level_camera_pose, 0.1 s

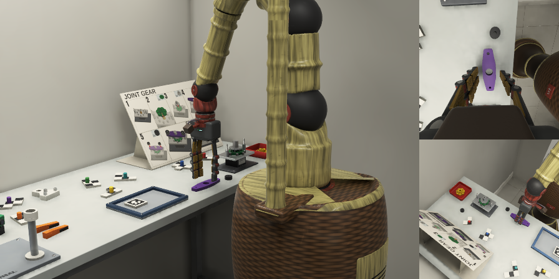R -19 556 1722, 0 100 0, 79 0 -62, 56. Camera 599, 0 25 97, 100 1 0
R495639680500600500579500438056

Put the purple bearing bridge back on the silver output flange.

R495640680500600500579500438056
